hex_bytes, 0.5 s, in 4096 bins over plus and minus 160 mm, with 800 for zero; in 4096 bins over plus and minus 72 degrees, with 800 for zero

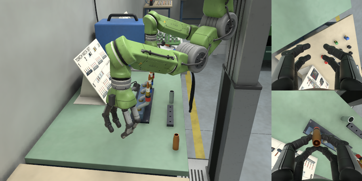R 67 476 1241, -4 100 -1, 46 1 -89, 19, tips 19 -17 146, 18 18 146, -18 5 145, -18 -5 145. L -60 451 617, -5 100 -6, 79 0 -61, 34, tips 18 25 147, 18 -25 146, -18 -25 146, -18 25 146. Base. Camera 652, -1 45 89, 100 3 0

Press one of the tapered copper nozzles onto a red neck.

800800800800800800C218016CB86A8269A388F8009888AB8006808AB800800800800800800BA3800800800800800800800800800800800800800800800
